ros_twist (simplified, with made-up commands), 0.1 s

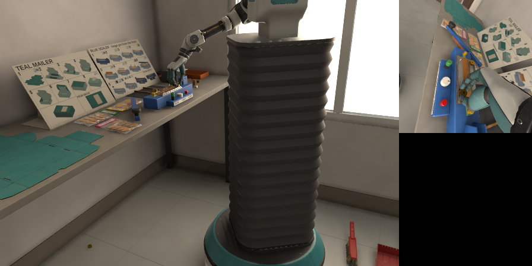R 338 -448 866, -1 0 -100, 90 44 -1, 13, tips 15 34 123, 24 61 124, 6 63 125, -9 40 61, -20 39 55. Base. Camera 395 1231 1277, -9 -92 -38, -99 11 -5

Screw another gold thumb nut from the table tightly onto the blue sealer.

twist: {linear: {x: 0.004, y: -0.003, z: 0.001}, angular: {x: -0.01, y: -0.02, z: -1.06}}
gripper: {position: 0.000}
thumb: {thumb_x: -0.005, thumb_y: -0.057, thumb_z: 0.026}
index: {index_x: 0.002, index_y: 0.027, index_z: 0.011}
middle: {middle_x: 0.002, middle_y: 0.027, middle_z: 0.012}
ring: {ring_x: 0.000, ring_y: 0.000, ring_z: 0.000}
little: {little_x: 0.000, little_y: 0.000, little_z: 0.000}
cmd_vel: {linear: {x: 0.000, y: 0.000}, angular: {z: 0.00}}
